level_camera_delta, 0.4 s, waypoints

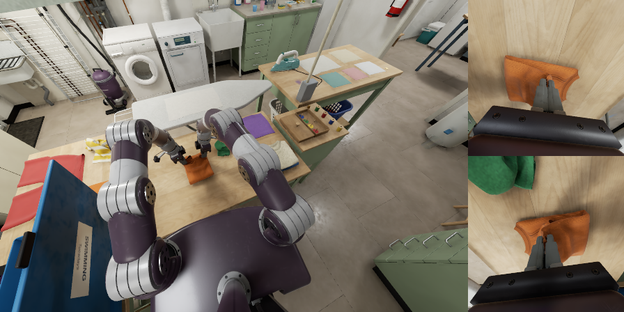R -175 752 509, -17 98 -5, 41 3 -91, 7. L -283 755 461, 16 98 6, -40 1 91, 4. Base. Camera 1643, 0 83 55, 100 0 0

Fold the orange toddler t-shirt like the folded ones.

R488529529501500500501 L487529530501500500499
